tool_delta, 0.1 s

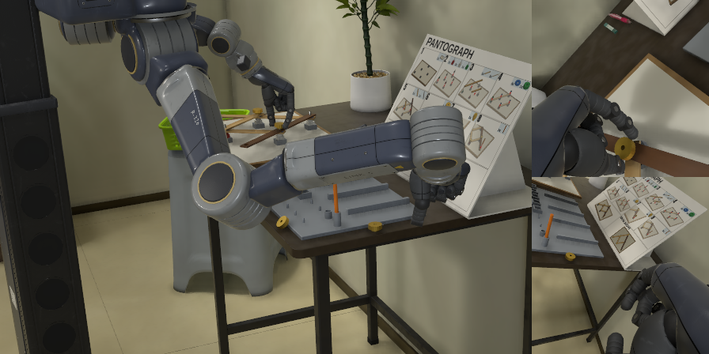R 203 495 1233, -8 95 30, 33 -26 91, 16, tips 18 25 107, 17 68 108, 6 43 74, -10 40 66, -22 39 60. L -2 561 2011, 0 100 3, -99 0 -16, 3, tips -1 -34 125, 29 -58 126, 7 -45 70, -10 -42 62, -21 -41 56. Base. Camera 629, -2 33 94, 100 6 0

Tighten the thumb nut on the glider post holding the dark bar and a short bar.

R500500500500500500501t500500500i500500500m500500500r500500499l500501500 L500500500500500500507t504506500i497494500m500500500r500500500l500500500 B500500500
